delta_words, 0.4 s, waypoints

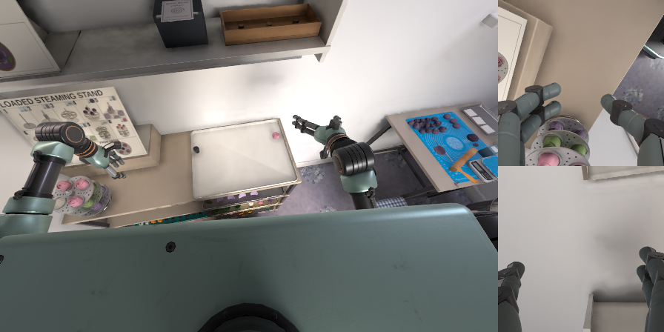R 240 459 405, -6 42 90, -100 0 -7, 126, tips 0 -75 146, 12 74 147, -12 74 147. L -520 613 280, 0 100 0, 54 0 -84, 45, tips 0 32 145, 12 -31 146, -12 -31 147. Base. Camera 1658, 0 90 44, 100 0 0

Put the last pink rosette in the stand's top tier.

R right 1 near 1 tipaway 0t500500500i500500500m500500500 L right 0 tipaway 0 close 1t500500500i500500500m500500500 B522421378
